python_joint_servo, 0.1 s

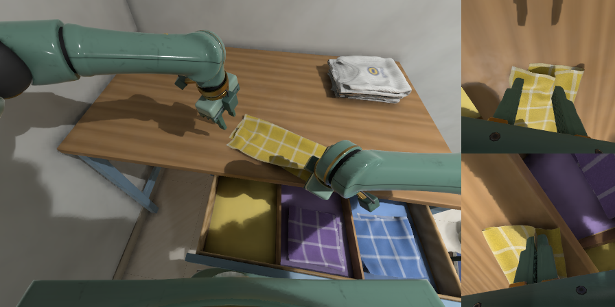R joints 71 53 -88 140 81 -126 74, 398 -232 823, 40 -22 -89, -73 51 -45, 2. L joints 104 18 -103 92 107 -76 -27, 542 9 883, 17 -20 -97, 81 -53 25, 38. Torso joints 253. Base. Head 0 57. Camera 173 0 1274, 54 0 -84, 0 -100 0
right.servo_j([1.238, 0.924, -1.539, 2.447, 1.406, -2.197, 1.284])
right.gripper.move(0.002)
left.servo_j([1.823, 0.320, -1.789, 1.606, 1.872, -1.328, -0.475])
left.gripper.move(0.038)
torso.move(0.253)
base.move(0.000, 0.000, 0.000)
head.move(-0.002, 0.996)

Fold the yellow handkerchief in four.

right.servo_j([1.237, 0.924, -1.539, 2.446, 1.404, -2.196, 1.284])
right.gripper.move(0.000)
left.servo_j([1.839, 0.297, -1.813, 1.586, 1.903, -1.338, -0.377])
left.gripper.move(0.046)
